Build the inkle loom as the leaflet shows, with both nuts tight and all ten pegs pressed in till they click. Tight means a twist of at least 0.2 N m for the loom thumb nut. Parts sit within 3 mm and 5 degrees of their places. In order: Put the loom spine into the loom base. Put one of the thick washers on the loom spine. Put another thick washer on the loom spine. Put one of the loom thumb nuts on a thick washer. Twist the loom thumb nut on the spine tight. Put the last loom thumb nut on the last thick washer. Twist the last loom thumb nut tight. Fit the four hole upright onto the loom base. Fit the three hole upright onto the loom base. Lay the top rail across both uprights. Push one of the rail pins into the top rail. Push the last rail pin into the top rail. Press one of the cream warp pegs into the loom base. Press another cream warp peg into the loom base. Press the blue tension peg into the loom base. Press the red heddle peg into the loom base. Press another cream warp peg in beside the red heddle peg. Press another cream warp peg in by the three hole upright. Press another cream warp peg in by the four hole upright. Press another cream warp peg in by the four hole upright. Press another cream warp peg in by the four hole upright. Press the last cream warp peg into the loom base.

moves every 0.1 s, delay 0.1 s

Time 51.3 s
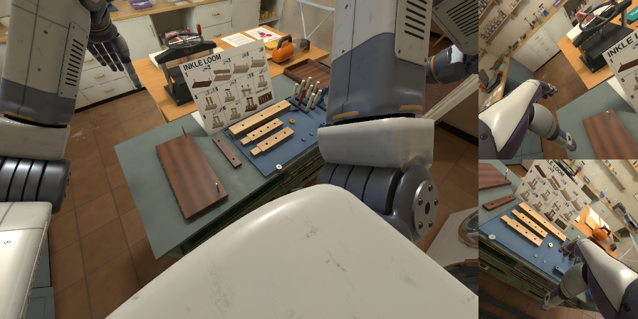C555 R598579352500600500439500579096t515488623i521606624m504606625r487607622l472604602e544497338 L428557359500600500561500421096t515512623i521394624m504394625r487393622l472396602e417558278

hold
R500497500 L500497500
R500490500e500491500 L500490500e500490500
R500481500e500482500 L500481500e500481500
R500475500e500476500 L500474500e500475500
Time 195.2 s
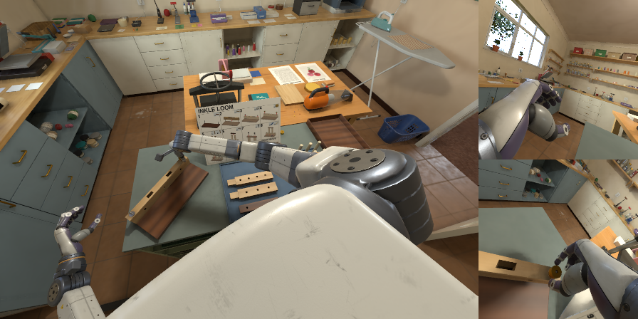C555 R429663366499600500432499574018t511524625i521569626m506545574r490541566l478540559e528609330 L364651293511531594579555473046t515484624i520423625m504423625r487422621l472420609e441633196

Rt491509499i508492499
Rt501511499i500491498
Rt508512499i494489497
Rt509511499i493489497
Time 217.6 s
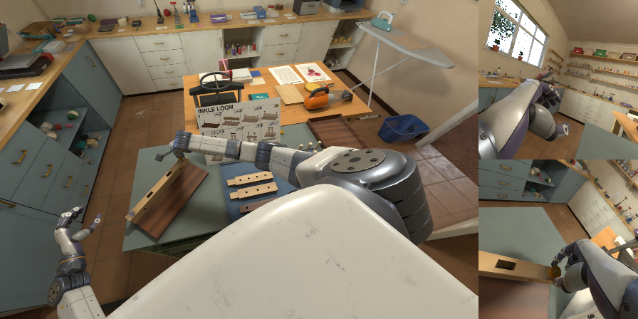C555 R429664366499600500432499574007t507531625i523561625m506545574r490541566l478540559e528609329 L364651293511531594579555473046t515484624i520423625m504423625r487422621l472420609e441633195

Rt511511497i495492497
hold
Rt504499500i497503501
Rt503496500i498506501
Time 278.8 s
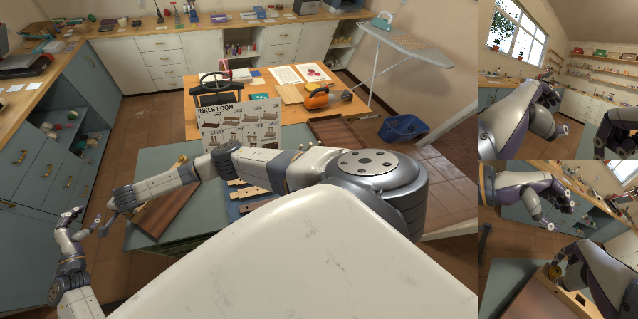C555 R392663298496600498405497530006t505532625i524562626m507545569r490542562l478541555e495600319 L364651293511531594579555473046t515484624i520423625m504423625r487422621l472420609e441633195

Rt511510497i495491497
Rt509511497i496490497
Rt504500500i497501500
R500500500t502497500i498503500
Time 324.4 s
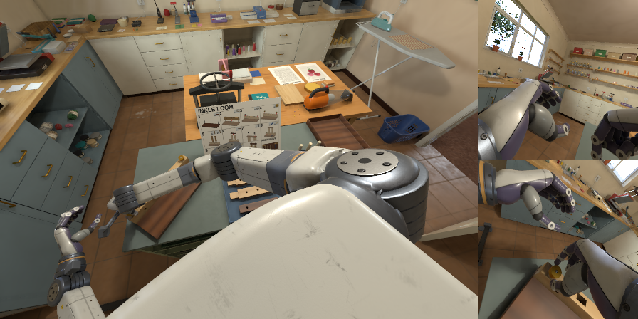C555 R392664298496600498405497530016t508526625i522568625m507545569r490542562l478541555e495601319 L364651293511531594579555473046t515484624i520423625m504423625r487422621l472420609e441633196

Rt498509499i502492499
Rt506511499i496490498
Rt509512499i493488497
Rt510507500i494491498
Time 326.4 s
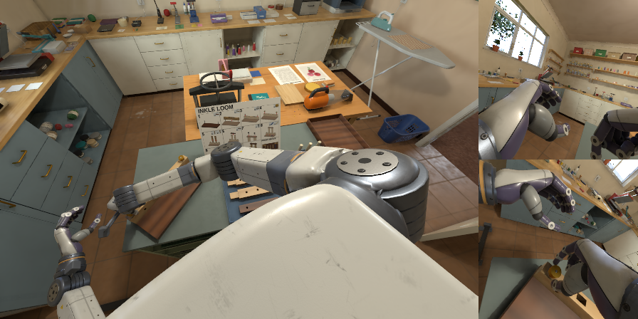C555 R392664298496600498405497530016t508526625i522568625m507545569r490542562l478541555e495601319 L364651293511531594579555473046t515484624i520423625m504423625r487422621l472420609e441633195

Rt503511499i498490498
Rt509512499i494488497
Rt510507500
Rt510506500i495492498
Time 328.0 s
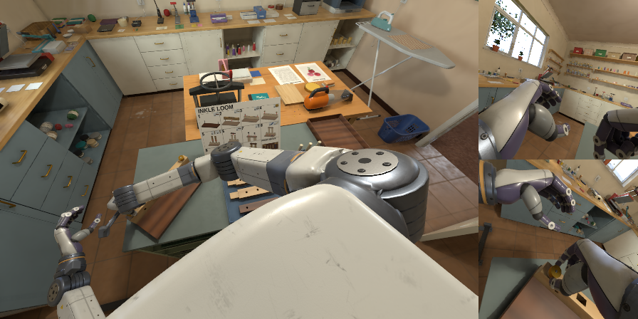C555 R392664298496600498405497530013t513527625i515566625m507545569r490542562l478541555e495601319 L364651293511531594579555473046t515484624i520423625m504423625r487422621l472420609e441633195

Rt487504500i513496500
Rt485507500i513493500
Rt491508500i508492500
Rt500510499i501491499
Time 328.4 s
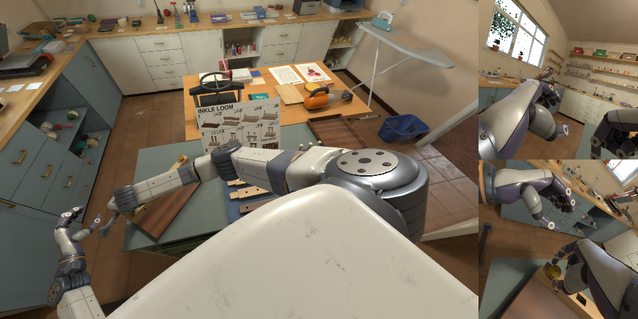C555 R392664298496600498405497530014t505527625i525567625m507545569r490542562l478541555e495601319 L364651293511531594579555473046t515484624i520423625m504423625r487422621l472420609e441633195

Rt507512499i495489498
Rt510512499i494489497
Rt510506500i495492498
Rt510506499i495493497
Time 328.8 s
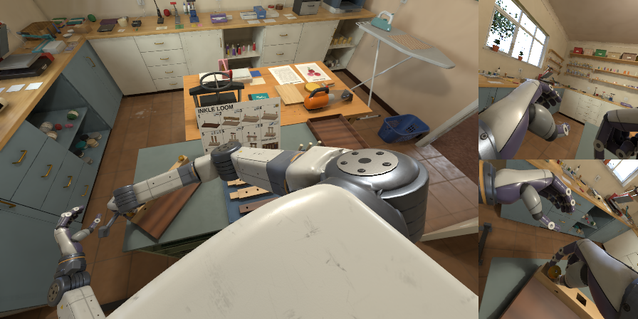C555 R392664298496600498405497530001t501536625i529559625m507545569r490542562l478541555e495601319 L364651293511531594579555473046t515484624i520423625m504423625r487422621l472420609e441633195

Rt510506499i494493497
Rt511506498i493493496
Rt512506498
Rt514507498i494492497
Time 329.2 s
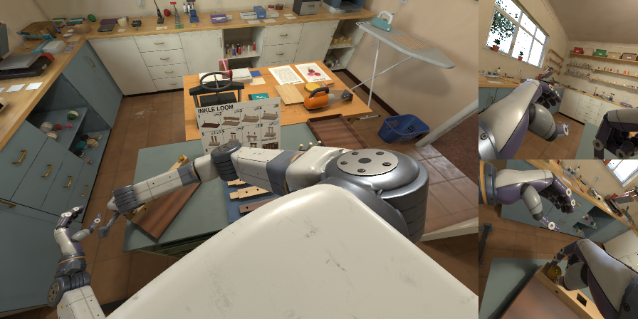C555 R392664298496600498405497530003t502534624i525561625m507545569r490542562l478541555e495601319 L364651293511531594579555473046t515484624i520423625m504423625r487422621l472420609e441633195

Rt514508498i494492497
Rt514509498
Ri497490497
Rt507498500i497502500
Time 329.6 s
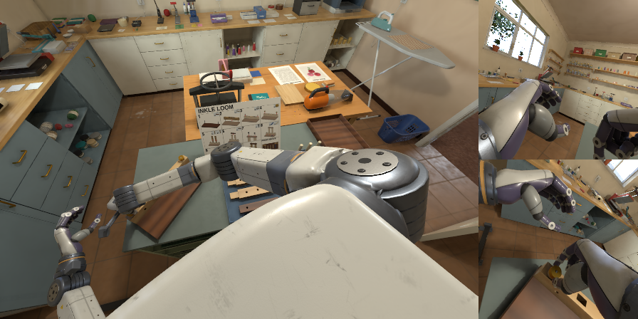C555 R392664298496600498405497530009t508530625i518564625m507545569r490542562l478541555e495601319 L364651293511531594579555473046t515484624i520423625m504423625r487422621l472420609e441633195

Rt506495500i498505500
Rt504495500i499505500
Rt496498500i505502500
Rt489502500i511498500
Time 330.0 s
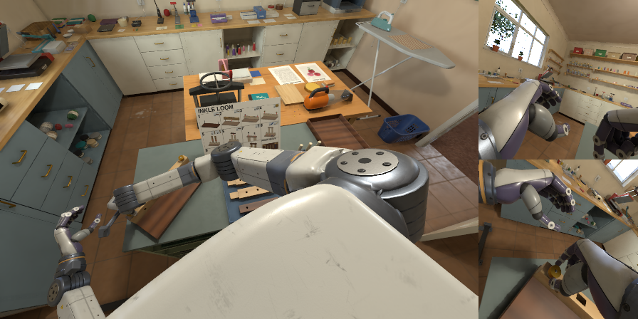C555 R392664298496600498405497530015t514526625i516568625m507545569r490542562l478541555e495601319 L364651293511531594579555473046t515484624i520423625m504423625r487422621l472420609e441633195

Rt485506500i514494500
Rt489508500i511492500
Rt497509500i504492499
Rt505511499i497490498
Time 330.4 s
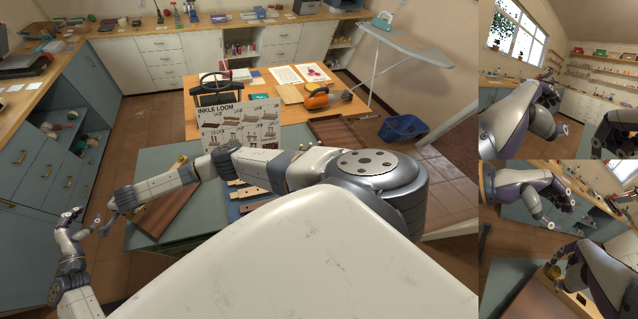C555 R392664298496600498405497530010t500529625i530564626m507545569r490542562l478541555e495601319 L364651293511531594579555473046t515484624i520423625m504423625r487422621l472420609e441633195

Rt509512499i493489497
Rt510507499
Ri495492497
Rt511506499i495492497
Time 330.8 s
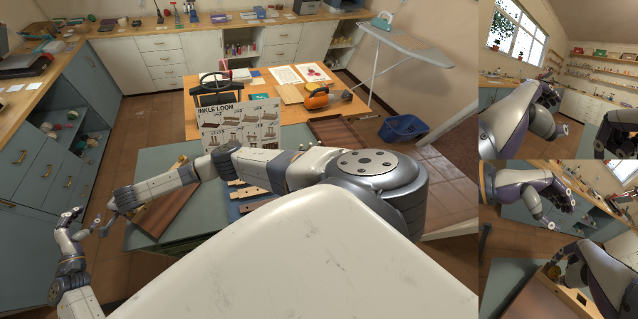C555 R392664298496600498405497530001t501536625i528559625m507545569r490542562l478541555e495601319 L364651293511531594579555473046t515484624i520423625m504423625r487422621l472420609e441633195

Rt511506499i494493497
Rt513506499i493493497
Rt514506498i493492496
Rt514507498i494491496
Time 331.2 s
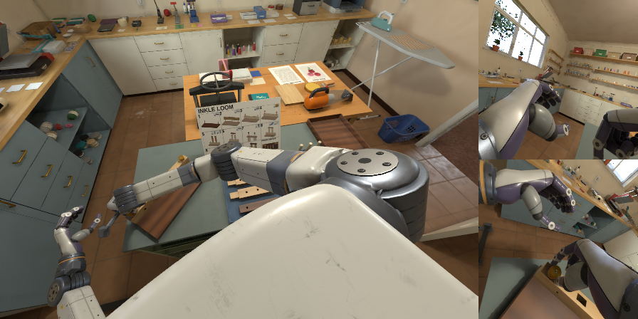C555 R392664298496600498405497530003t502535624i526561626m507545569r490542562l478541555e495601319 L364651293511531594579555473046t515484624i520423625m504423625r487422621l472420609e441633195

Ri495491497
Rt513508498
Rt510507498i498491497
Rt510501500i499497499
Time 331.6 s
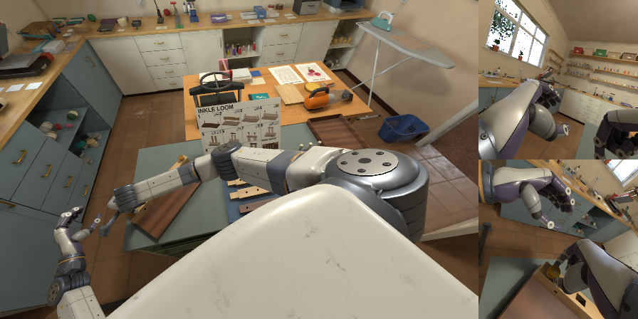C555 R392664299496600498405497530006t506533624i517563625m507545569r490542562l478541555e495601319 L364651293511531594579555473046t515484624i520423625m504423625r487422621l472420609e441633195

Rt509494501i498504500
Rt508492501i499506500
Rt506493501
hold
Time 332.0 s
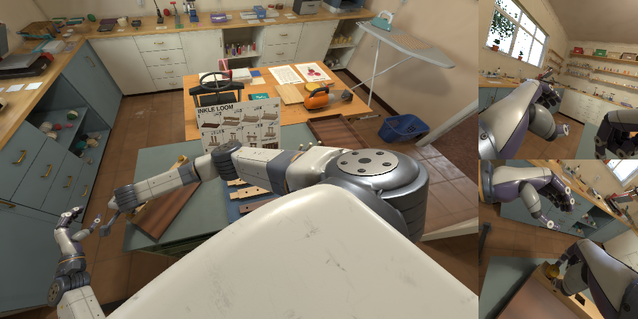C555 R392664298496600498405497530013t513527624i515566625m507545569r490542562l478541555e495601319 L364651293511531594579555473046t515484624i520423625m504423625r487422621l472420609e440633195

hold
R500501501
Rm500500501
Rm500499504r500500502l500499502
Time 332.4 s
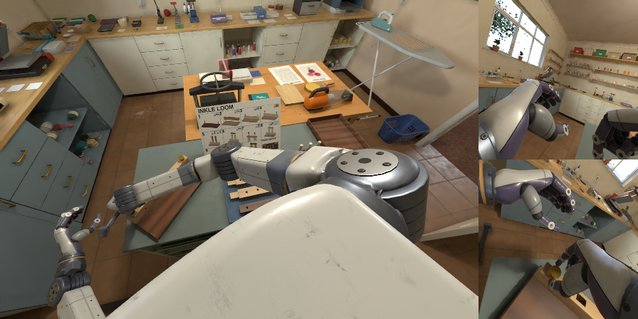C555 R392664298496600498405497530017t515525625i515569625m507545569r490542562l478541555e495601319 L364651293511531594579555473046t515484624i520423625m504423625r487422621l472420609e441633196

Rl501498503
Rt500498500i500502501m500499504
Rr500499502l501499502
R500501500i500501500
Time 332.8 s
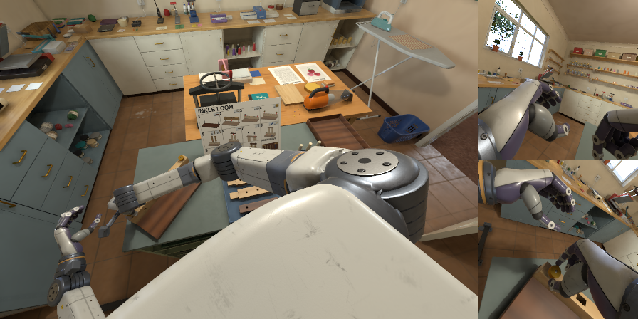C555 R392664298496600498405497530018t515524625i515570625m507544573r490542564l479539558e495601319 L364651293511531594579555473046t515484624i520423625m504423625r487422621l472420609e441633196

hold
R500501500r500499501l500501501
hold
R500501500
hold
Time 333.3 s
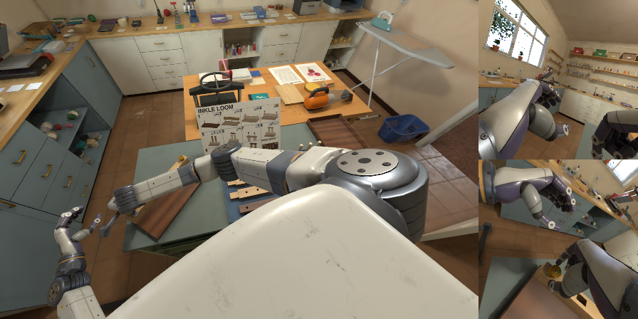C555 R392664298496600498405497530020t515523625i515571625m507544574r490541566l479539559e495601319 L364651293511531594579555473046t515484624i520423625m504423625r487422621l472420609e441633195

R500501500
R500501500
hold
hold
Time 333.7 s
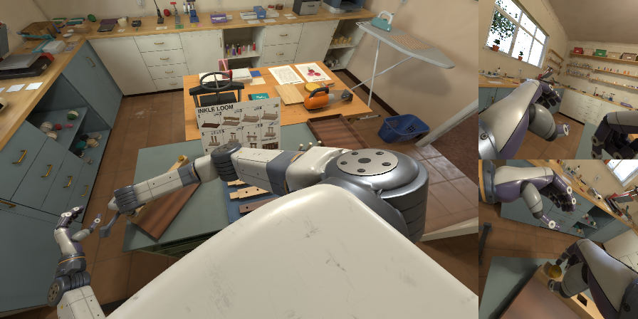C555 R392665298496600498405497530020t515523625i515571625m507544574r490540566l479539560e495601318 L364651293511531594579555473046t515484624i520423625m504423625r487422621l472420609e441633195

R500501500
hold
R500501499
R500501499
hold
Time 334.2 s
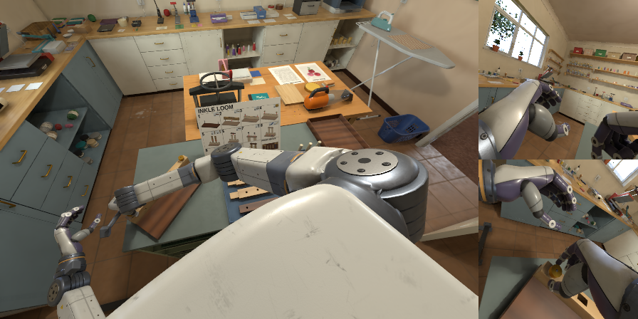C555 R392665298496600498405497530020t515523625i515571625m507544574r490540566l479539560e495601318 L364651293511531594579555473046t515484624i520423625m504423625r487422621l472420609e441633195

hold
hold
R500499500
R500498500
hold
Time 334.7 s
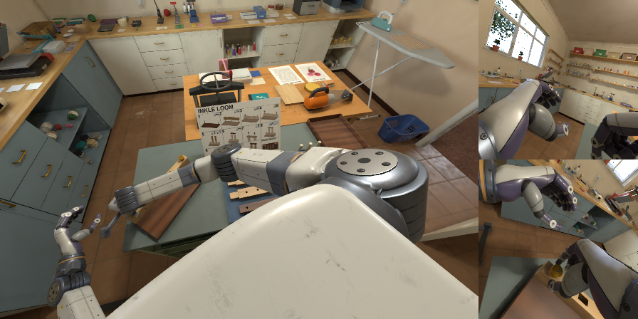C555 R392665298496600498405497530020t515523625i515571625m507544574r490540566l479539560e495601318 L364651293511531594579555473046t515484624i520423625m504423625r487422621l472420609e441633195

R500498501
R500498501
R500497501
hold
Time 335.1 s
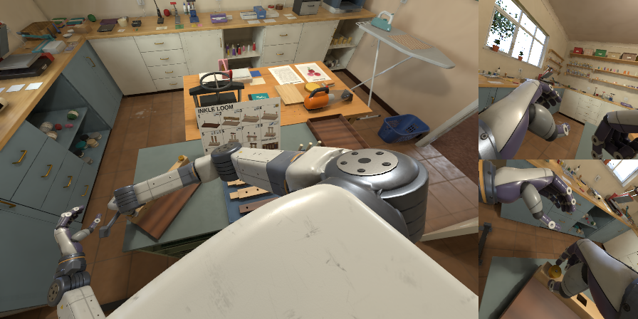C555 R392664298496600498405497530020t515523625i515571625m507544574r490540566l479539560e495601319 L364651293511531594579555473046t515484624i520423625m504423625r487422621l472420609e441633195

hold
hold
Rt500506500i500496500
hold
Rt500506500i500496500
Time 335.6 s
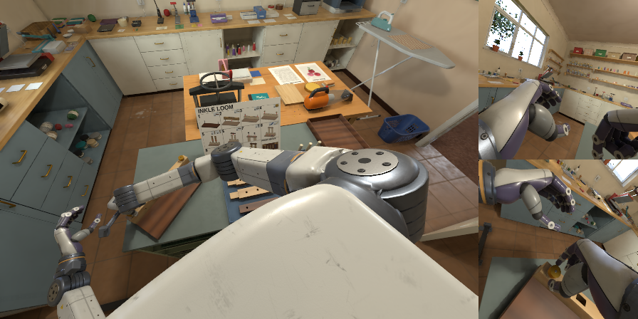C555 R392664298496600498405497530016t515525625i515569625m507544574r490540566l479539560e495601319 L364651293511531594579555473046t515484624i520423625m504423625r487422621l472420609e441633195

Rt500505500i500495500
Rt500500499
Ri500498500
Rt501506499i501496499m500500499
Rt501512497i501491497m500500497r500500497l500500497
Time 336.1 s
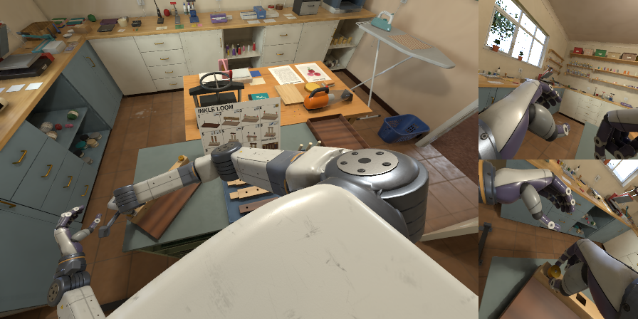C555 R392664298496600498405497530012t515527625i515566626m507544574r490540566l479539560e495601319 L364651293511531594579555473046t515484624i520423625m504423625r487422621l472420609e440633195

Rt502515496i502488496
Rm500500497l501500497
Rm500500497r500500497l501501498
Rm500500497l501501498
Rm500500497r500500497l500500498
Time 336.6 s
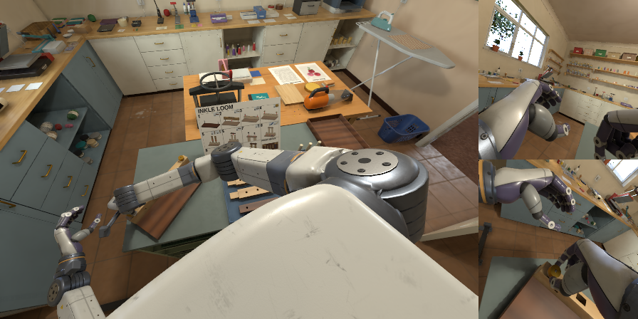C555 R392664298496600498405497530010t515529624i516564625m507544570r491540562l479540556e495601319 L364651293511531594579555473046t515484624i520423625m504423625r487422621l472420609e440633195

Rt501509498i500492498m500500497r500500497l500500498
Rt501506499i500496499m500500497l500500498
Rm500500497r499501498
Rm500500499l500501499
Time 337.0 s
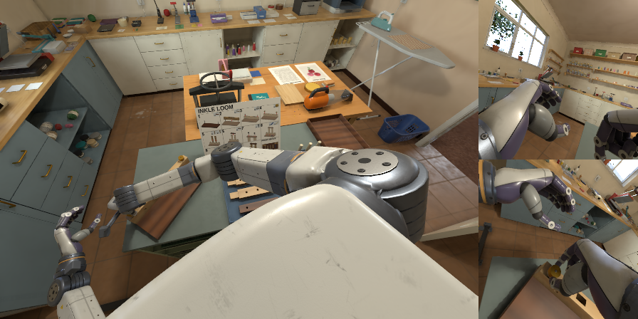C555 R392664298496600498405497530011t515528624i515565625m507544566r491540559l479540553e495601319 L364651293511531594579555473046t515484624i520423625m504423625r487422621l472420609e441633195

Rr499502500
hold
Rt501507499i501494499r500501500
Rt501506499i501496499
Rt500502500i500499500
Rt500499500i500501500
Rt500497500i500503500
Rt500496500i500504500
hold
Rt500497500m500500502r500499502l500500502
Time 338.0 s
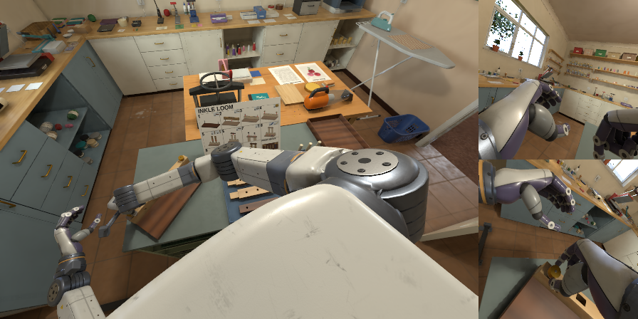C555 R392664298496600498405497530015t514526625i516568625m507544565r490542558l479541553e495601319 L364651293511531594579555473046t515484624i520423625m504423625r487422621l472420609e441633195

Rm500499505r500500502
Rt501499500m499500506r500500502l501497503
Rm499500506r500500502l501498503
Rl500499504
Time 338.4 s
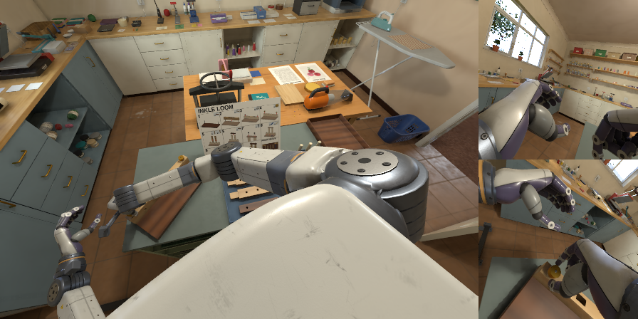C555 R392664298496600498405497530018t514523625i516570625m507543570r490542560l478540555e495601319 L364651293511531594579555473046t515484624i520423625m504423625r487422621l472420609e441633195

Ri499500500m500500502r500500502
Rm500500501r500500502l500500502
Rm500500501r500500502l501500502
Rr500500502
R500500500500495500500
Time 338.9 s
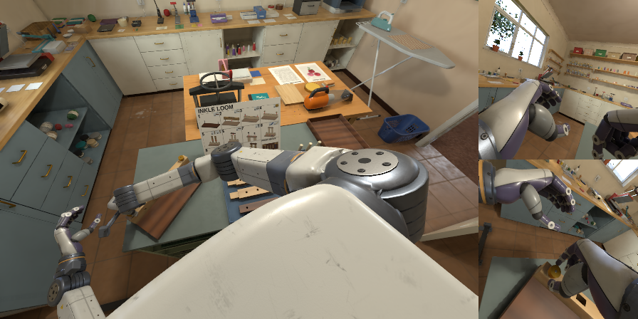C555 R392664298496600498405497530019t515523625i515570626m506543573r490541563l478539559e495601319 L364651293511531594579555473046t515484624i520423625m504423625r487422621l472420609e441633195

R500500500501486500500r500499501
R500500501501479501500r500499501
R500500501501476501500
R500500500500479501500r500499501
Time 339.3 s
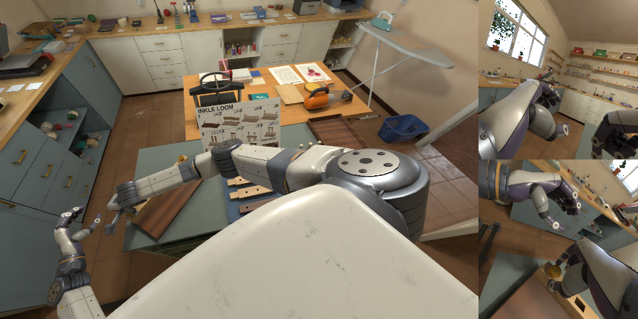C555 R392664298496600498401497514019t515523625i515570626m506543574r490541565l479539560e495599321 L364651293511531594579555473046t515484624i520423625m504423625r487422621l472420609e441633196

R500499500500482500500
R500500500500484500500
R500500501501484500500
R500500500501484501500
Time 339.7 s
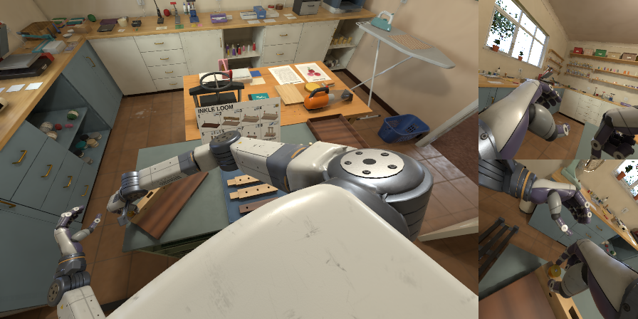C555 R392664298496600498401496487019t515523625i515570626m506543574r490540566l479539560e494595324 L364651293511531594579555473046t515484624i520423625m504423625r487422621l472420609e441633195

R500499500500483501500
R500500500500483500500
R500500500501483500500
R500500499501483501500
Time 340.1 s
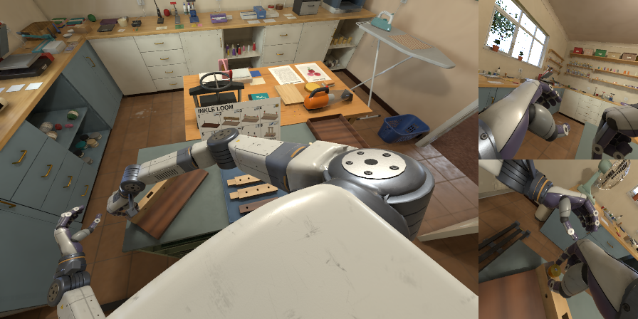C555 R392664298496600497406495465019t515523625i515570626m506543574r490540566l479539560e493593324 L364651293511531594579555473046t515484624i520423625m504423625r487422621l472420609e440633195

R500500499500484501500
R500500500500490500500
R500500500
R500500500500499500500
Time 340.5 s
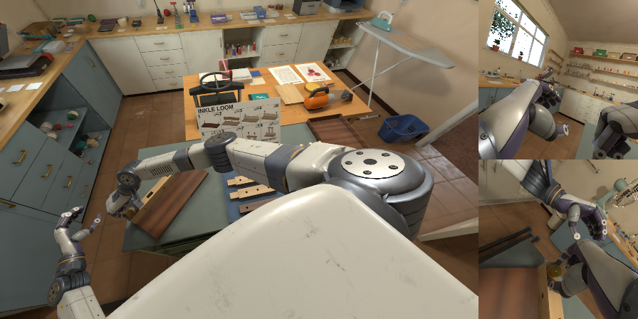C555 R392664298496600497415495447019t515523625i515570626m506543574r490540566l479539560e491594322 L364651293511531594579555473046t515484624i520423625m504423625r487422621l472420609e441633195

hold
hold
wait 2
Rt500506500i500494500
hold
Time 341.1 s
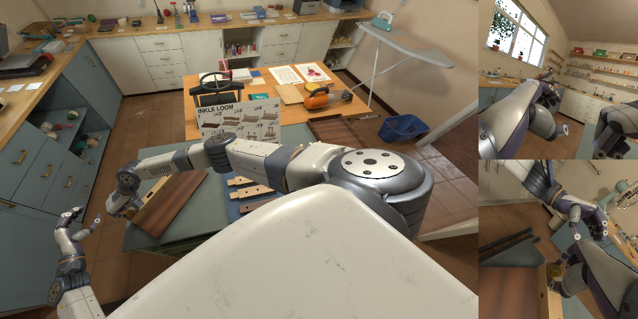C555 R392664298496600497416495446019t515523625i515570626m506543574r490540566l479539560e491594321 L364651293511531594579555473046t515484624i520423625m504423625r487422621l472420609e441633195

Ri500494500
Rt500505500i500499500
Rt500500499i500497500
Rt500505498i501493498r500500499l500500499
Rt501510497i502488497m500500497r500500497l500500497
Rt501513497i502485496
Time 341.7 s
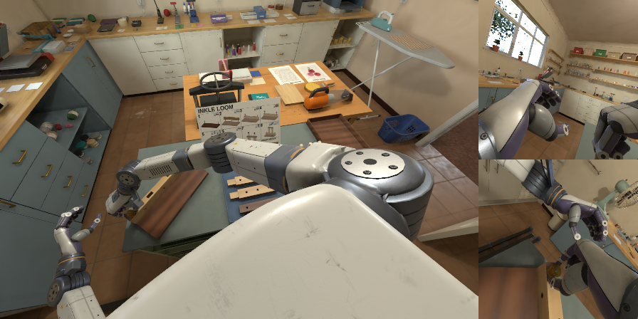C555 R392664298496600497416495446010t515529624i515566626m506544574r490540566l479539560e491594321 L364651293511531594579555473046t515484624i520423625m504423625r487422621l472420609e441633195

Ri502486496m500500497r500500497l501500497
Rm500500497r500500497l501501497
Rm500500497
Rm500500497r500500497l500500498
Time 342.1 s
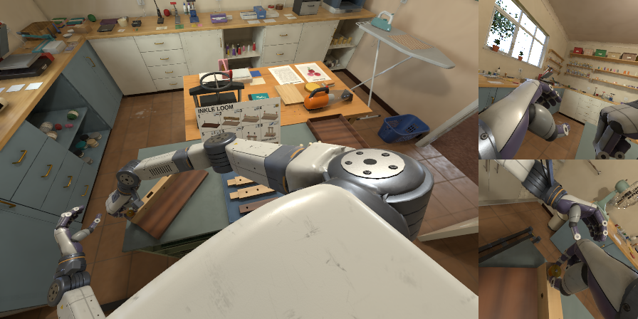C555 R392664298496600497416495446009t515530624i515565626m506544570r490540561l479540556e491594321 L364651293511531594579555473046t515484624i520423625m504423625r487422621l472420609e441633195

Rm500500497r500500497l500500498
hold
Rm500500497r500501498l500501498
hold
Rm500500497r500501499l500501498
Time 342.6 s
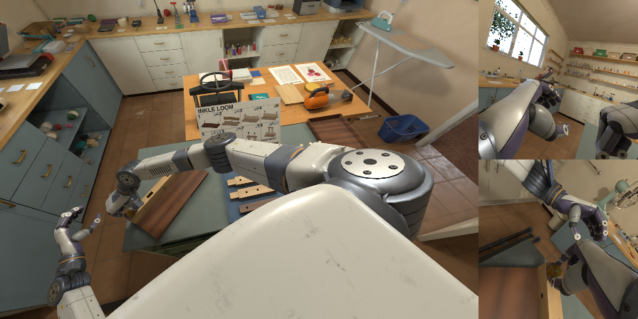C555 R392664298496600497416495446009t515530624i515565626m506544566r490540558l479540553e491594321 L364651293511531594579555473046t515484624i520423625m504423625r487422621l472420609e441633195

hold
R501500501500504500500m500501498r499501499l500501499
R501500501500510500500
R500500500500515499500
R500500500499517499500r500502499
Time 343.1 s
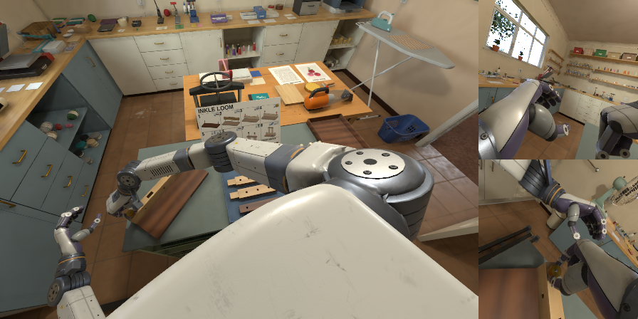C555 R392664298496600497413495451010t514530624i515565626m506545563r490541557l478542551e492593322 L364651293511531594579555473046t515484624i520423625m504423625r487422621l472420609e441633196

R500500501499517500500
R500500501500517500500
R499500501500514500500t506512497
R499500500500510500500
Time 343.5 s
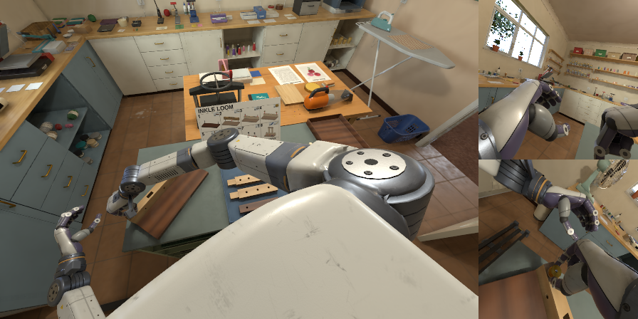C555 R392664298496600498404496473010t512530624i516565626m506545563r490543556l478542551e493593325 L364651293511531594579555473046t515484624i520423625m504423625r487422621l472420609e441633196

R500500498499507500500
R500500498499506500500t505511497i501489497
R500500498499506500500t505512496i501488496
R500500498500506500500t506512496
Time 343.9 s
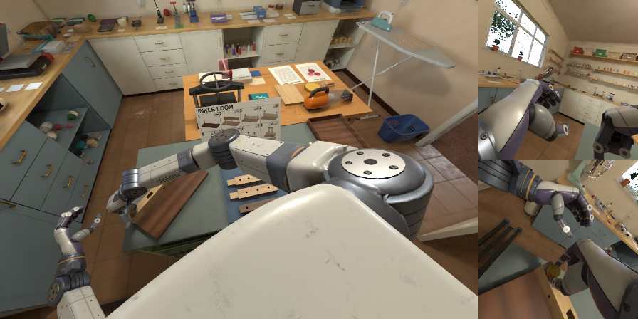C555 R392664298496600497401496484009t513530624i516564625m506545562r490543556l478542551e494594324 L364651293511531594579555473046t515484624i520423625m504423625r487422621l472420609e441633195

R500500499500506500500
R500499499500505500500t507512497
R500499499500505500500
R500499498500506500500
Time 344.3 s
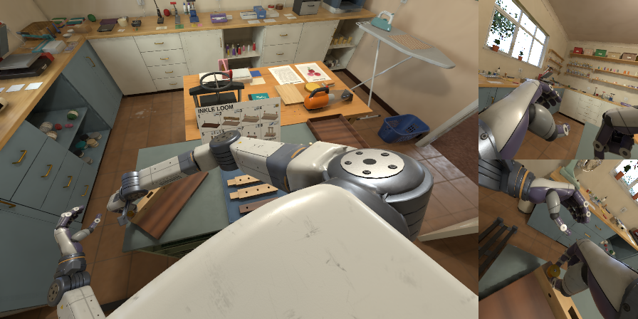C555 R392664299496600498400496492009t512530624i515563625m506545562r490543556l478542551e495595324 L364651293511531594579555473046t515484624i520423625m504423625r487422621l472420609e441633195

R500499498499506500500
R499499499499506500500
R499500499499505499500
R500499498500505500500
